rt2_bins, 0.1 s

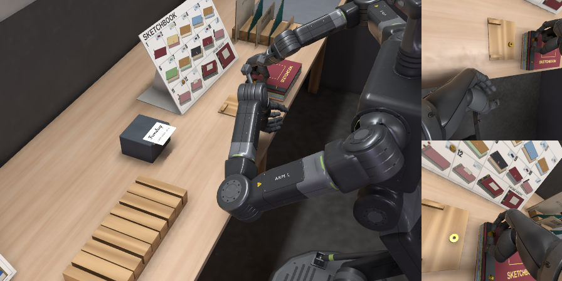R 477 -322 40, 1 0 -100, 94 -35 1, 5, tips 18 33 106, 19 60 108, 7 45 63, -10 43 56, -22 42 51. L 321 -135 89, -57 -73 -38, -57 1 82, 18, tips 15 -30 125, 21 -64 126, 4 -63 126, -12 -64 122, -27 -66 109. Base. Camera 5 1027 1016, 33 -68 -66, -90 -43 0

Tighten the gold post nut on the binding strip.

0 128 128 128 128 128 128 236 129 126 129 128 131 128 128 128 128 128 128 128 128 128 128 128 128 128 128 128 128 206 128 128 128 128 128 128 128 128 128 128 128 128 128 128 128 128 128 128
